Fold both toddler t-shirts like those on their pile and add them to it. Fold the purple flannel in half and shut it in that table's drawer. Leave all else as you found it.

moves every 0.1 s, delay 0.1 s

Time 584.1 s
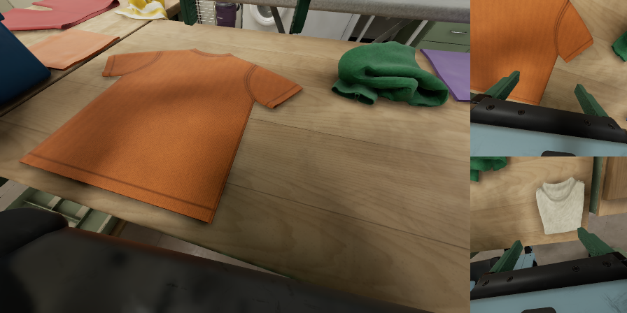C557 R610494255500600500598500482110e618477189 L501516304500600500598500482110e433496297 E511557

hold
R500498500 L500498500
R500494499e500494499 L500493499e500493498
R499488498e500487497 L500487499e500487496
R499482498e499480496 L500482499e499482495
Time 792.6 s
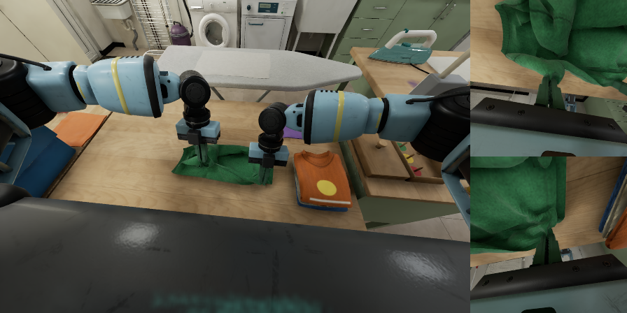C557 R522620302495590457599500489004e589545293 L473607315497594466599497483004e405539304 E506557

R501503507494500501500 L501509514494503500500
R501504506494500500500 L501511514495502500500
R500504506494500500500 L502512513495502500500
R500505506494500501500e489506502 L501514512494502500500e517509504
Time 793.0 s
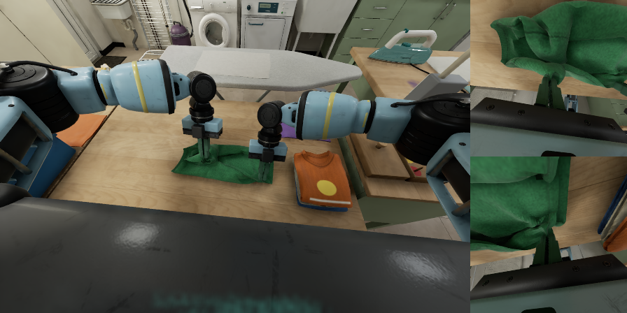C557 R522622305495585448599500489004e586548294 L474611321496591458598495480004e411543306 E506557

R500505505493500501500 L501515511494502499500e516509503
R501505505493500501500 L501515510495502499500
R501506505493500501500 L500517510495502500500
R501506505492500501500 L500518509494502500500
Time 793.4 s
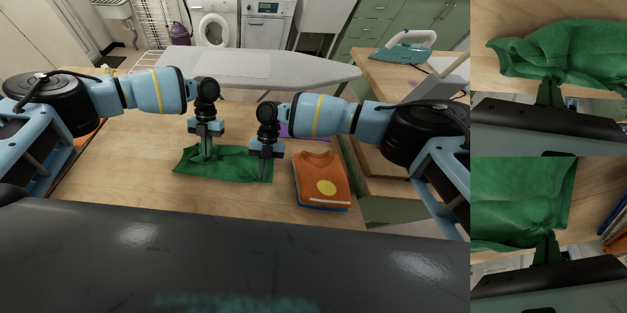C557 R523624308493580440599500489004e581552294 L474617326495587450597492478004e419548307 E506557

R501506505493500501500 L501517507494502500500
R500505504494500500500 L501514505496502500500
R500503502496500500500 L501508503
hold
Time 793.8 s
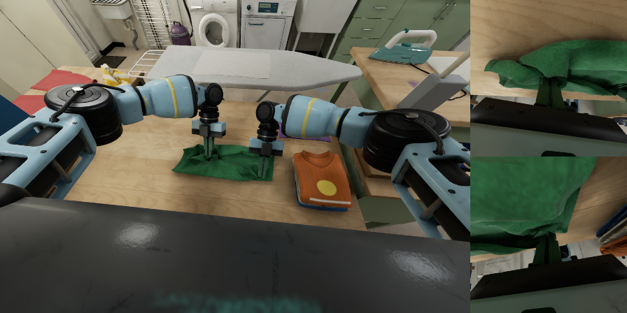C557 R523626310492573432599500489004e575557295 L475624329494582443596490476004e427554308 E506557

L500500501500500499500
hold
hold
L500500500
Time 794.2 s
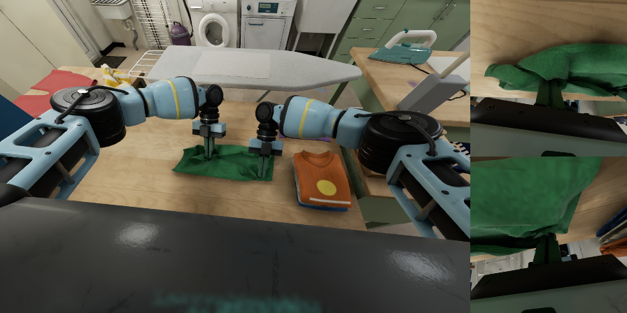C557 R523626310492572431599500489004e574558295 L475625330494582443596489475004e428555308 E506557

R500500500501500500500 L500499499
R500498498502500500500 L500494497501500501500
R500496495503500500500 L500489495503499501500
R499494492504500499500 L500484491504497501500
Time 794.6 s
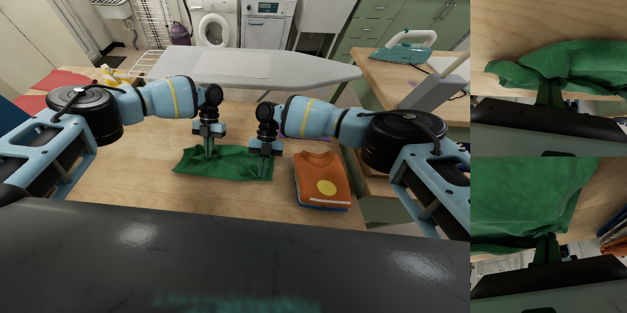C557 R523626309492573432599500489004e576557295 L475623329494583444596491475004e427554308 E506557

R498493490505500499500 L498482488504497501500
R498493491505500499500 L497482488504497501500e481483499
R500494492505500500500 L497484488504497501500
R500495492505500500500e511488499 L499486488505497501500
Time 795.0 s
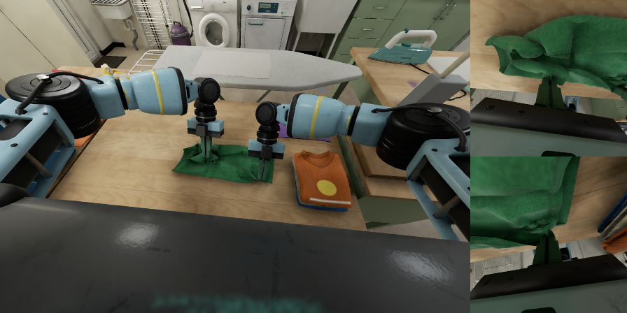C557 R522623305494578438599499489004e581553294 L474616324495586450598494479004e418548307 E506557

R499495491506500500500 L499487487505498501500
R499496491506500499500 L498488486505498500500
R500497492505500499500 L498488485506498500500
R499497492505500499500 L499489484506498500500
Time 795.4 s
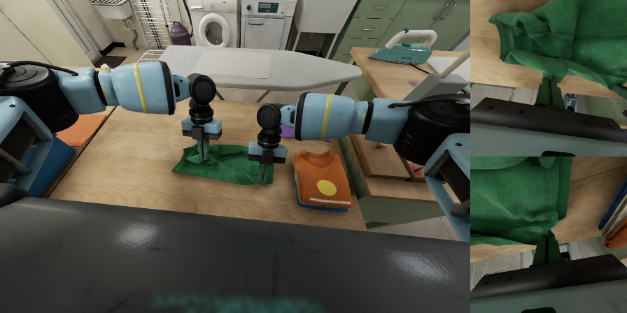C557 R522621302494583445599500489004e586548294 L473610318496590457598496483004e411542306 E506557

R499497492506500500500 L499491484506498500500
R499498492506500500500 L498494484505498500500
R499499491506500499500 L498497483506498500500
R498501491506500499500 L497500481506497500500
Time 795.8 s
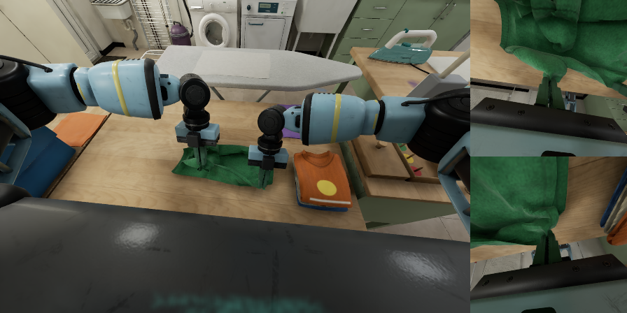C557 R522620298495588452599500489004e589545293 L473607311497594465599498485004e405538303 E506557

R498502491506500499500 L497501480506497500500
R499502491506500499500 L498501480506497500500e492493496
R499502491506500499500 L498501480505497501500
R499502492505500500500 L498502482505497500500
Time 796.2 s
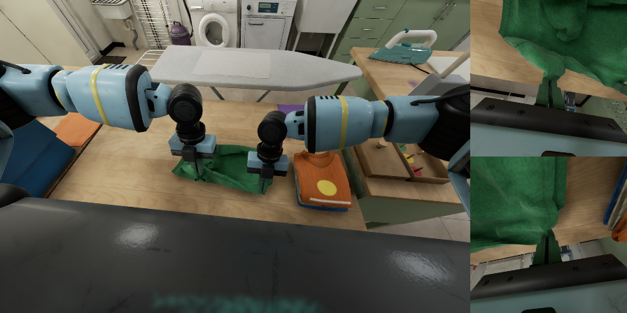C557 R521621294496592461599499489004e591543292 L472607302498597474599500490004e400536301 E506557

R500502494504500500500 L498503486504498500500
L499502493502499500500
L500500498
hold
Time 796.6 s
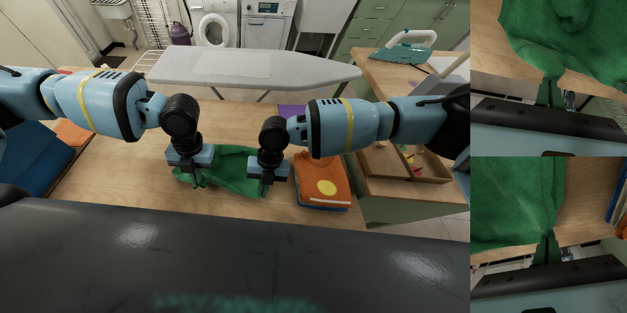C557 R521621292496594465599500489004e592542292 L471608297498598479600500492004e398535300 E506557

hold
hold
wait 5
R501499502497500500500 L500501504498501500500
R501499504494500501500 L500501508495502500500
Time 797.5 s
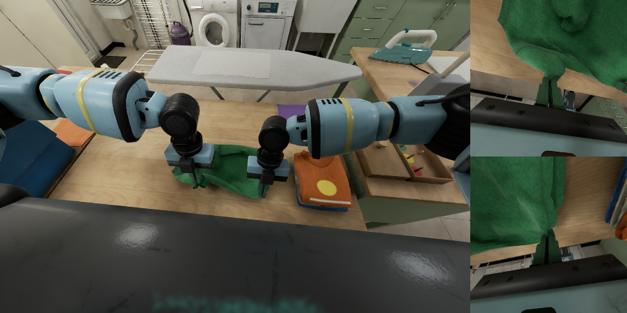C557 R521621292496593465599500489004e592542292 L471608297498598478600500492004e398535300 E506557

R501499506491501501500e496505501 L501501511492502501500
R501499507489500501500e493507502 L502501513491502501500
R500499507488500502500e492511502 L502500515490503500500
R500500507487500502500e491513502 L501499515490503500500
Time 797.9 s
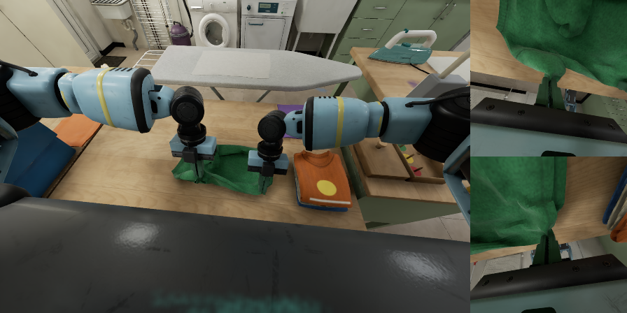C557 R521621295495587452599500489004e590544293 L472608302497594467599500489004e400537302 E506557

R501500507488500501500 L501500514491503500500
R501501507489500501500 L501502512491502500500
R501501507490500501500 L501504513491502500500
R501501506490500501500 L502507513492502500500
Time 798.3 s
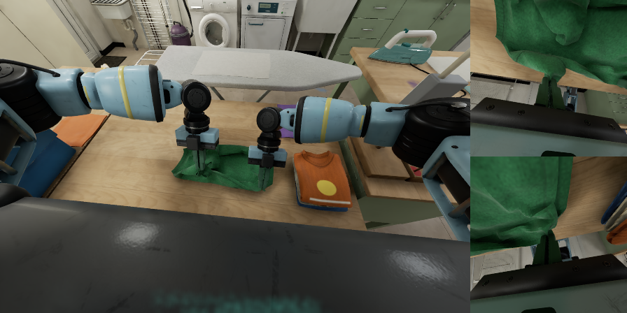C557 R522621298493577437599500489004e586550293 L472609309496588454599497485004e405540304 E506557

R501502506490500501500 L502509513492503500500
R501502506490500501500 L502510512492503500500
R500502505490500501500 L502511511492502500500
R500503504490500501500 L501512511492502499500
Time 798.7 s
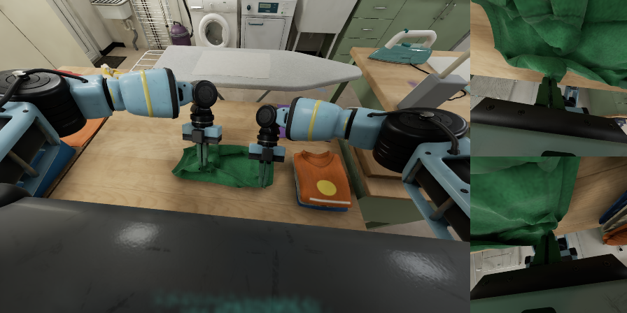C557 R522622301492566426599500489004e581555294 L473613314494582443598495482004e412545306 E506557

R500504504491500501500 L501512511492502499500
R500504505491500501500 L501513510493501500500
R501504505491500501500 L501514509493501500500
R500504504491500501500 L501514508493502500500
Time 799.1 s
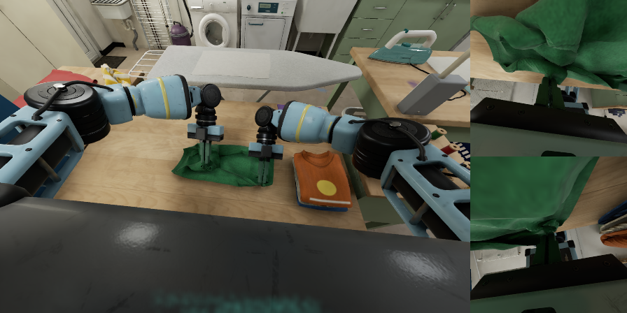C557 R522623303491555417599500489004e573561294 L473618319493574434598492481004e420552307 E506557

R500504503492500501500 L501513506494502500500
R500503501494500501500 L500511504495501500500
R500502501497500500500 L500507502
hold
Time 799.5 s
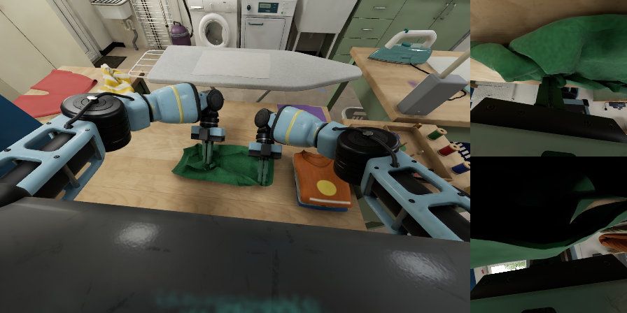C557 R522625304490545411599500489003e565567293 L473623321492568427597489480004e429558307 E506557

R500500500
hold
hold
R500500500500500500518 L500500500500500500520
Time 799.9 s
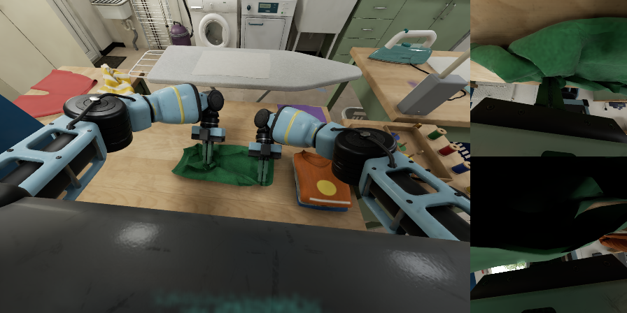C557 R522625304490545411599500489004e564567293 L474623321492568427597490480004e430558307 E506557

hold
hold
hold
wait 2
R501496506504500500500 L500496505502500500500
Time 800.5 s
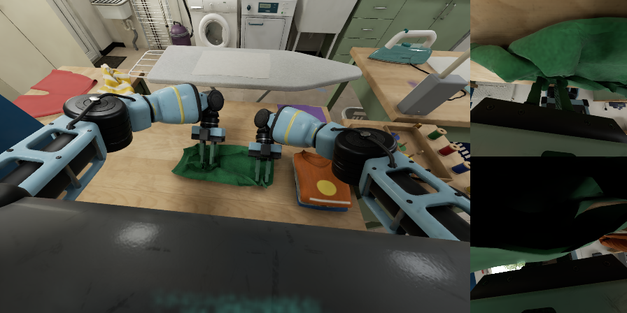C557 R522625304490545411599500489021e564567293 L474623321492568427597490480024e430558307 E506557

R501492511509500499500 L501493509505500500500
R502490508513500498500e520476506 L501491507508499499500e490484502
R502491503515500498500e528473505 L501491502511499499500
R501490500516500498500e529474502 L500489499512498500500
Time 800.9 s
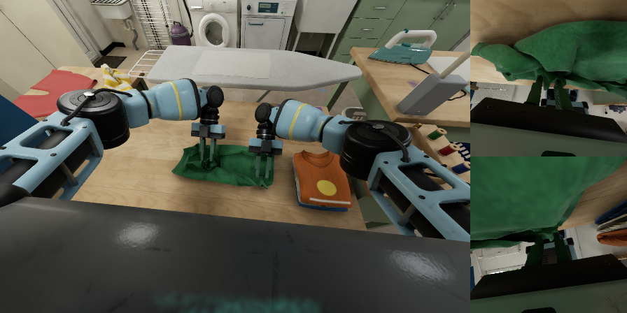C557 R523622307491555417599500489022e569561294 L474621324493573432597491479024e428555308 E506557

R500491499516500498500e526476500 L500490498512498500500
R499491500516500499500e523476499 L499491499512498500500
R499495499516500499500e521479498 L499494497512498499500
R499497498516500498500e517480498 L499495496512498499500
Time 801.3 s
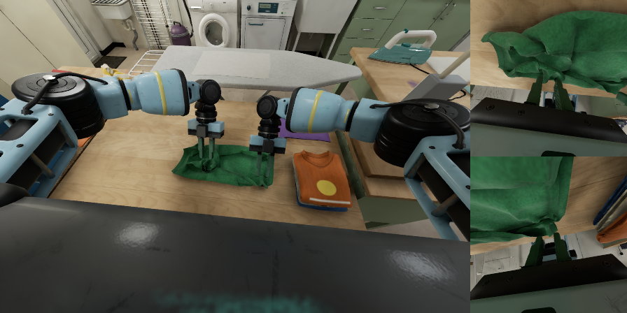C557 R523618307493574433599500489022e580551295 L474617323494584447598495481024e419547307 E506557

R499498496516500498500 L498496494513497500500
R499499492516500498500 L498498489513497500500
R499500488516500498500 L497499485513497499500
R499500486516500498500 L497499483513497499500
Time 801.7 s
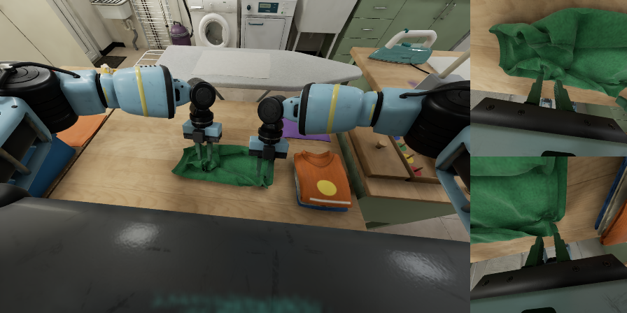C557 R522617305495587451599500489022e587542294 L473615321496592462599497483024e410542305 E506557

R498500484515500498500 L497498483512497499500
R498500485513500499500 L498498484511497499500
R499500488510500500500 L499500487509497500500
R500500494e501491499 L499501492
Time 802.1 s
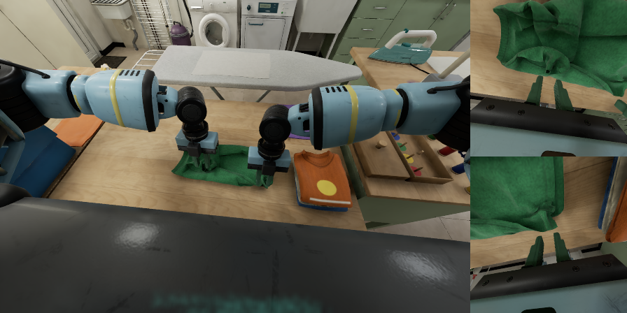C557 R522618298498597474599499489022e592536292 L472614313499598482599499488024e402538302 E506557

R500500498501500500500e499495500 L500500498501500500500
hold
hold
R498505498505500499500 L501508498503500500505
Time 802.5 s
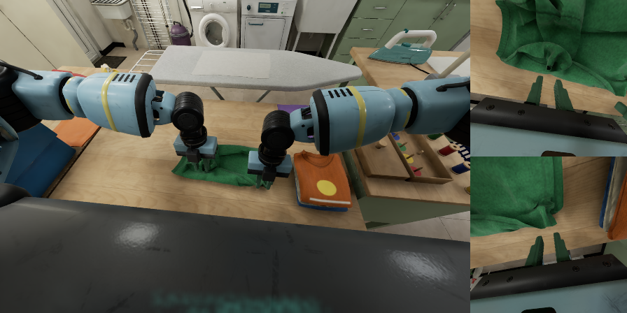C557 R522618296498598479599500489022e592534292 L472615311499599486599500489024e401538302 E506557

R496510496510500498500 L502516497507500499500
R496512495513500498500 L501520496509500499500e500505500
R496512495514500498500 L501521496509500499497e502504501
R498513497509500499500 L501519498506500499500e502507501
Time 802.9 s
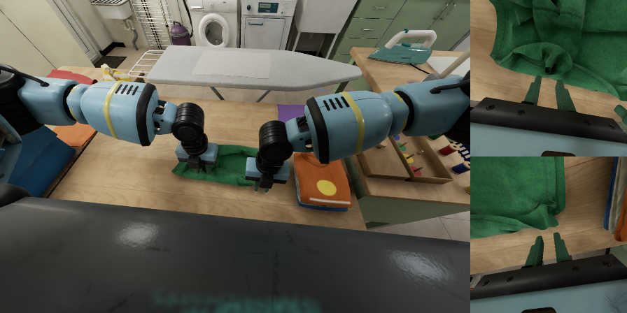C557 R520621295500600491599499489022e590533293 L472620310499600494599500489029e401540302 E506557

R499513499504500500500 L501517499
R500511501 L500513501501500500507
R500509502 L500511501500500500500
R500506503 L500507500
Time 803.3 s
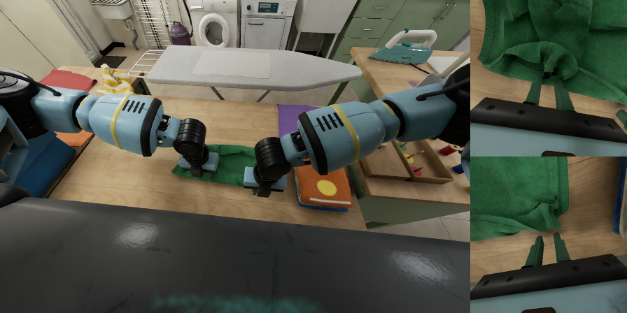C557 R520626294500600500599499489022e587534294 L473628309500600500599500489026e402543302 E506557

R501502504 L500503500
R502500507
R504499510
R504500512
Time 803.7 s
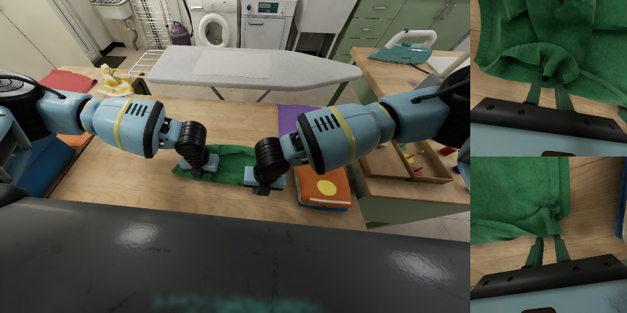C557 R520628296501600500599499489022e587535294 L473629309500600500599500489026e402544302 E506557

R504500513
R505500513e502497499
R505500512
R504500512
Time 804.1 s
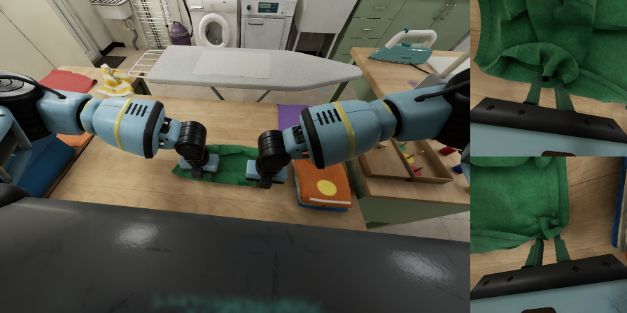C557 R522628301500600500599499489022e589535293 L473629309500600500599500489026e402544302 E506557

R504501511
R504501512
R504501512
R504501512
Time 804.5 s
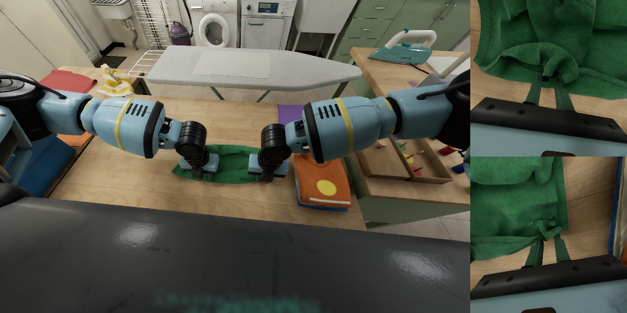C557 R524628306500600500599499489022e589536293 L473629309500600500599500489026e402544302 E506557

R504501510
R503501509
R502502508
R502503507
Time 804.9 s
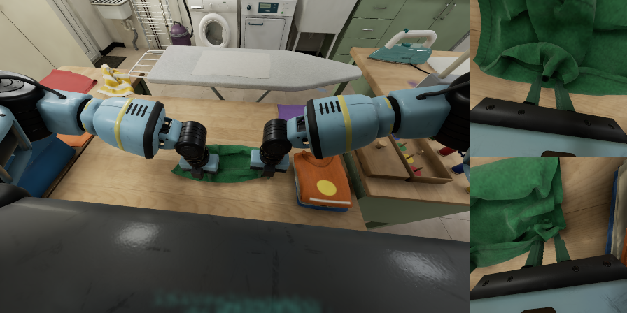C557 R525628310500600500599499489022e590536293 L473629309500600500599500489026e402544302 E506557

R501504505
R501503503
hold
hold
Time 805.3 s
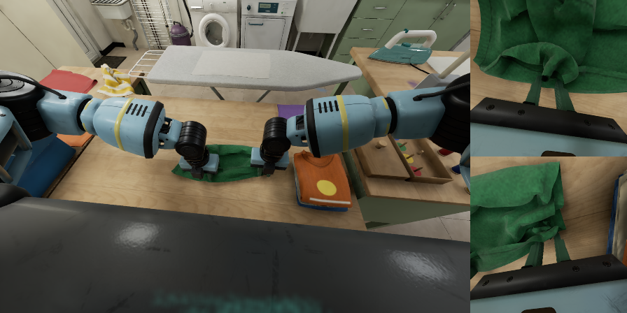C557 R526630313500600500599500489022e590537293 L473629309500600500599500489026e402544302 E506557

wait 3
L500497501
L499495503
L499495505
L500497506
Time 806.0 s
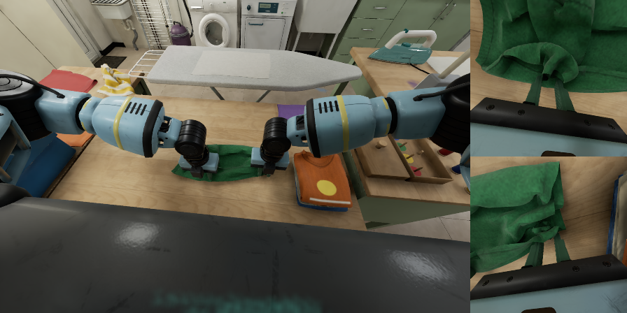C557 R526630313500600500599500489021e590537293 L472628310500600500599500489026e402543302 E506557

L501499509
L502499511
L501499513
L501500513
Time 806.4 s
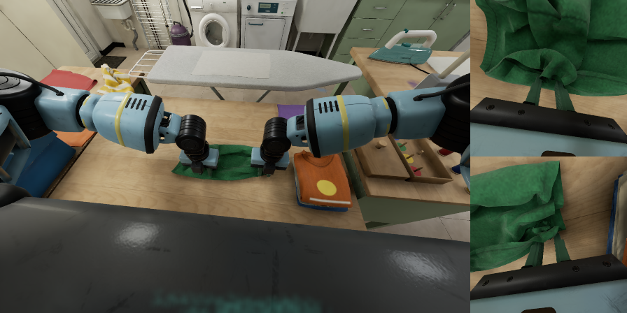C557 R526630313500600500599500489021e590537293 L473627313500600499599500489026e402543302 E506557

L500500514
L500500514
L501500514
L501500514
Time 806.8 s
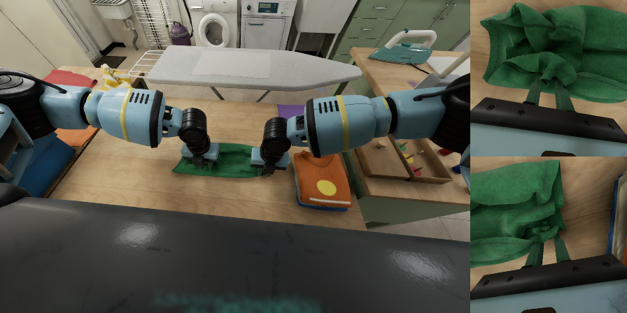C557 R526630313500600500599500489021e590537293 L473627319500600499599500489026e403543303 E506557

L501500515
L501501515e505498502
L501501514
L501500515
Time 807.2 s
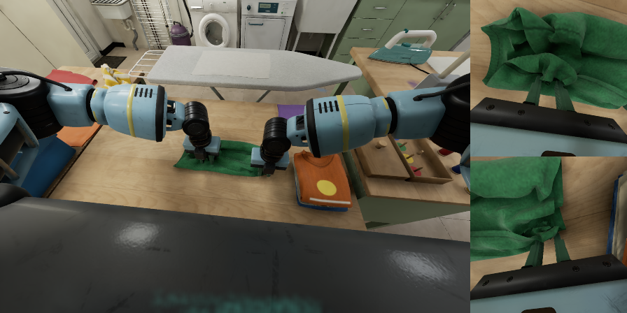C557 R526630313500600500599499489021e590537293 L473628326500600499599500489026e405543304 E506557

L501500514
L501500513
L500500512
L500500510
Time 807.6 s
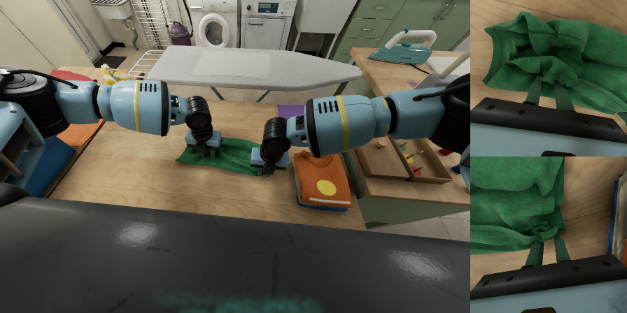C557 R526630313500600500599500489021e590538293 L474628332500600499599500489026e407544304 E506557

R500499500 L500499507
R500497500 L500497505
R500490501 L500490504
R500482501e502486499 L501483503
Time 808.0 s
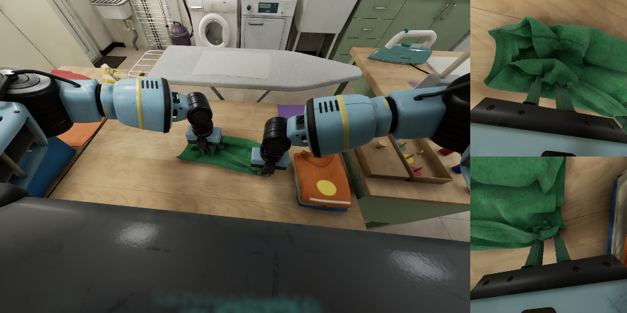C557 R526629313501600500599499489021e590537293 L473627335500600499599500489026e408544305 E506557

R500477501 L500480503e498487500
R500479499 L500481502
R500487499 L500488501
R500496500 L500497500
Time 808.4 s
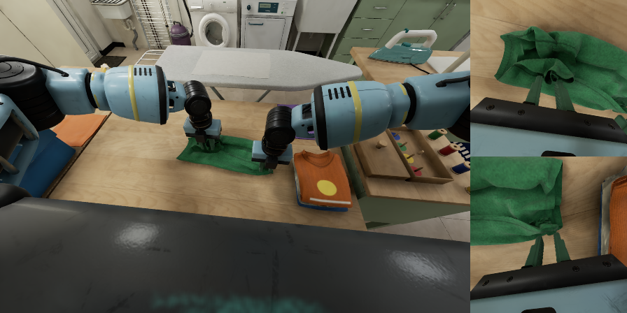C557 R526620313500600500599500489022e591531292 L474619336500600500599500489026e408539305 E506557

hold
hold
hold
L500500500
hold
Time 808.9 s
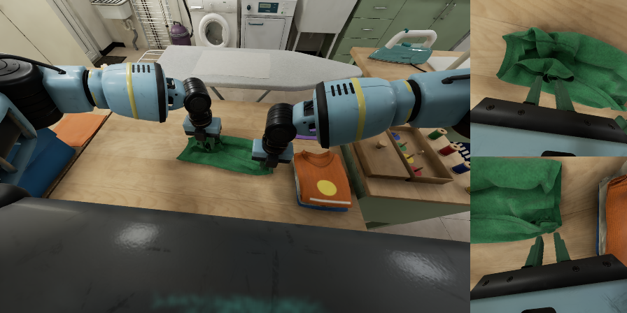C557 R526619313501600500599499489022e592530292 L474618336500600500599500489026e407539304 E506557

R496500501501501500500 L500499501499501500494
R489499504504502499500 L501498502497501500500
R481497507507502499500 L502497502494502501494
R475496508509502499500 L502496502493503501496
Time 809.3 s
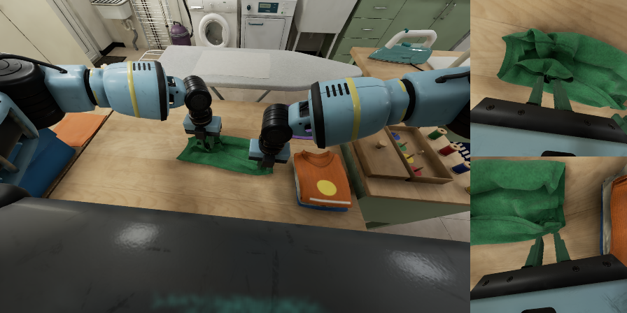C557 R523619314501600504599499487022e589530293 L474617337500600496599500488018e408539305 E506557

R473496509510503499500 L502496503492503501500
R471497509511503498500e468494507 L501497502492503502500
R470498508511503498500e466494506 L501498502492503502500
R472499506511502498500 L500499501492503501500
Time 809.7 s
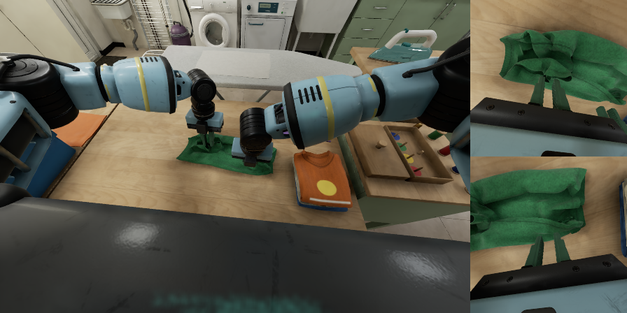C557 R510618318504598519599499483022e578529296 L475616338497599484599500483016e413540306 E506557

R473501505511502498500 L499501499493502501500
R473502504511501498500 L499503496494501501500
R472503503511500498500 L499504494494500501500
R472504503511500498500e466504500 L499505493494499501500
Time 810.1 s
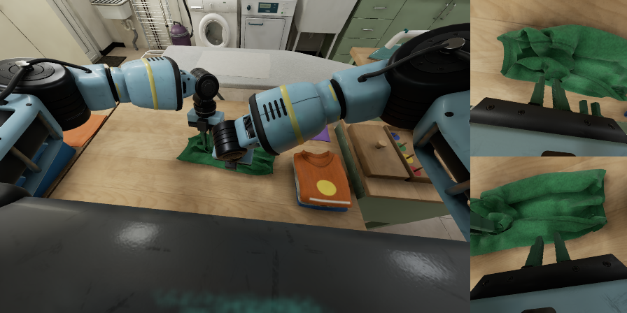C557 R499618320508594534598499481022e563529297 L474617337496596474598499481016e416542307 E506557

R473505503512500498500e464504498 L499506493494500502500
R475505503512499498500e467508497 L498507494494500502500
R477506503511499498500e476518498 L498507495495500501500
R480507503509500498500e482524498 L499509497495500501500
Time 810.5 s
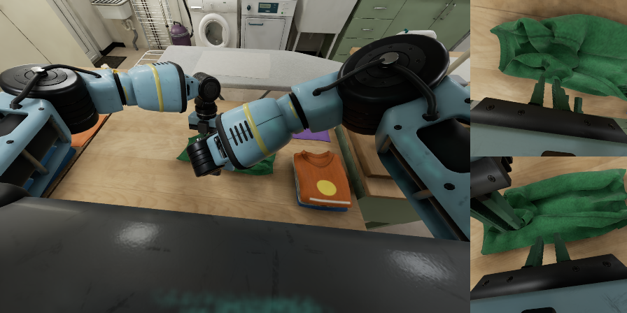C557 R487620321510586550598500481022e548531297 L474619334494594465598500481016e419545308 E506557

R483507504507500499500e486524498 L500509500496500501500
R485507505505500499500e490523497 L500509501497500501500
R489509504504500499500e493523497 L499509500497500501500
R492508503504500500500e494517497 L501504501498500500500
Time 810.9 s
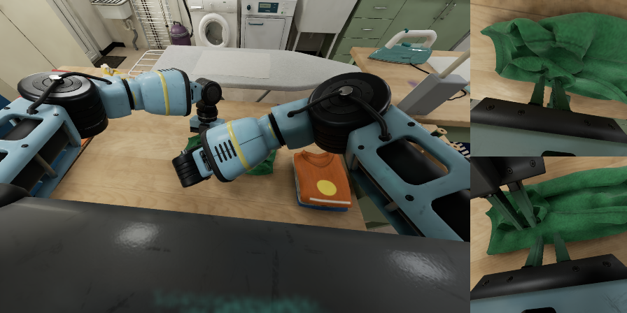C557 R480624323512581558598499481022e542542296 L473623334492591460598500481016e422548308 E506557

R495509502e497516498 L501505500498500500500
R498508502e500514499
R500508501e502513499 L500501501
R500508501e502513499
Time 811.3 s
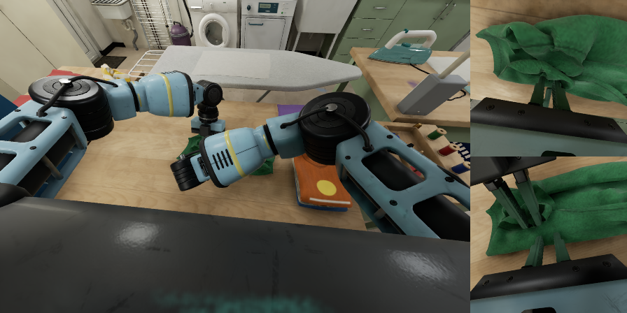C557 R478627324512579560598500481022e540549295 L474625334492590458598500481016e424550308 E506557

R500505500e502509499
R500503499e501505500
R500503500
L500501500
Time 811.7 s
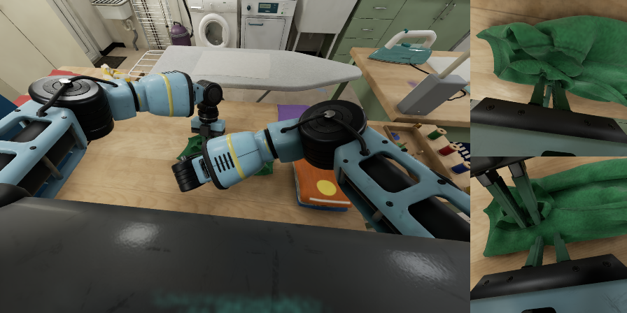C557 R478628324512579560598500481022e541553294 L474625334492590458598500481016e424550308 E506557

hold
L500501502
L501501504501500500500
L502502507502500500500
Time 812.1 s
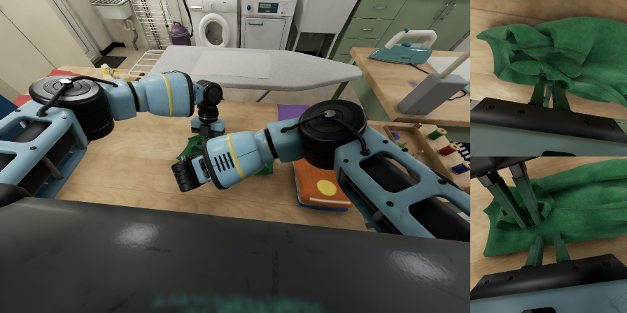C557 R478628324512579560598500481022e541553294 L474625334492591458598500481016e424550308 E506557

L502502510502500500500
L502502511502500499500
L502501510502500499500
L502502510502500500500
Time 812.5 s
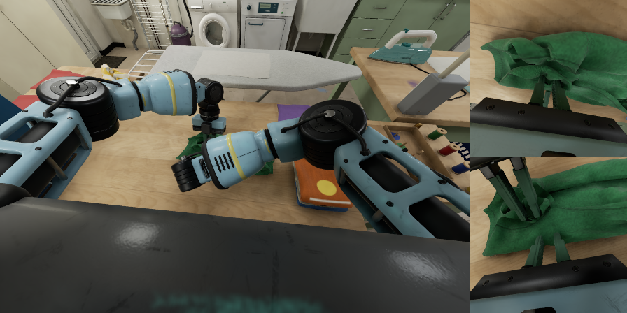C557 R478628324512579560598500481021e541553294 L475625338493592461598499481016e426550308 E506557

L502502510503500500500
L502502510503500499500
L502502509503500499500
L502502509503500499500
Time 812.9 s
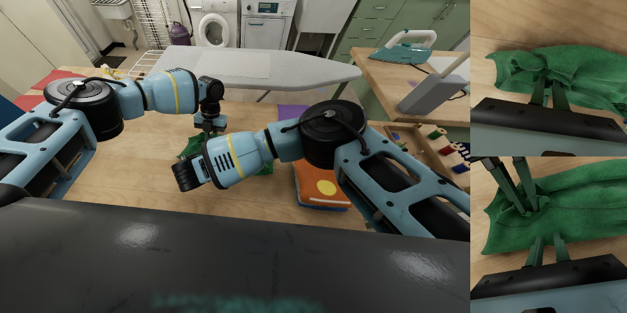C557 R478628324512579560598500481022e541553294 L475626343494593464598500481016e428551308 E506557

L502502509503500499500e505497501
L502502510504500500500
L502501511504500500500
L502501511504500499500
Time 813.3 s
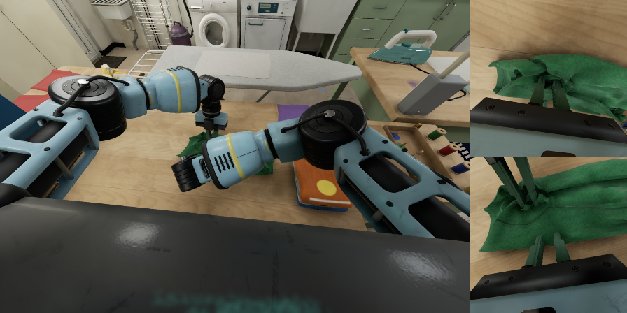C557 R478629324512579560598500481022e541553294 L476627347494595469598500481016e430550309 E506557

L502501511504500499500
L502502510504500499500
L501502508504500499500
L501503507504500499500
